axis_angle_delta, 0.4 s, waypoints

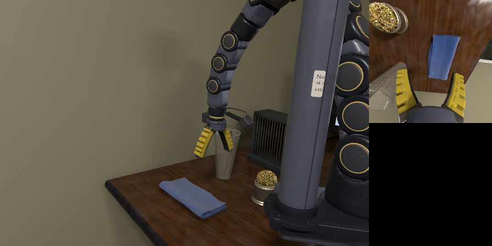R 295 249 139, 1 1 -100, -73 68 0, 71. Camera -459 189 429, 94 18 -28, 19 -98 3

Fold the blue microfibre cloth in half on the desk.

position: -0.4 -0.4 1.5; rotation: -0.68 0.73 -0.05 0.4; gripper: 7.0
